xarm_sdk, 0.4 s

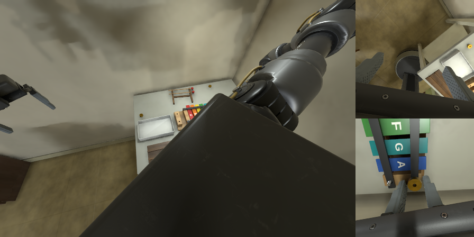R 107 -779 84, 0 0 -100, 91 -42 0, 31. L 590 102 373, 0 0 -100, 0 -100 0, 110. Base. Head -49 57. Camera 96 -53 689, 36 -41 -84, -75 -66 0
right.set_servo_cartesian([107.0, -778.7, 83.7, -180.0, 0.2, 64.9])
right.set_gripper_position(237)
left.set_servo_cartesian([589.5, 101.9, 373.1, -180.0, 0.0, 0.0])
left.set_gripper_position(850)
base.move(0.0, 0.0, 0.0)
head.move(-48.7, 57.3)

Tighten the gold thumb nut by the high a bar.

right.set_servo_cartesian([106.7, -778.5, 83.9, -180.0, 0.2, 64.7])
right.set_gripper_position(216)
left.set_servo_cartesian([589.5, 101.5, 373.3, -180.0, 0.0, 0.0])
base.move(-0.1, 0.0, 0.0)
head.move(-48.6, 57.3)
